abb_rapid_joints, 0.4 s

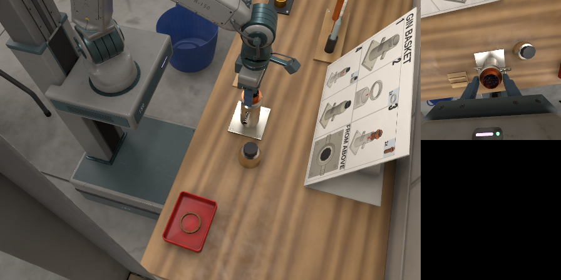R joints 39 20 41 106 -15 59 13, 515 -50 136, 0 0 -100, -9 -100 0, 54. Torso joints 430. Camera 610 -613 889, -18 46 -87, 95 30 -4
MoveAbsJ [39.5,20.1,40.8,106.2,-15.3,59.4,12.6], vmax, fine, tool0;
g_MoveTo 53.8;
Set_torso [429.5];

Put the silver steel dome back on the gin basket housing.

MoveAbsJ [43.7,19.9,45.3,103.3,-15.8,63.5,0.3], vmax, fine, tool0;
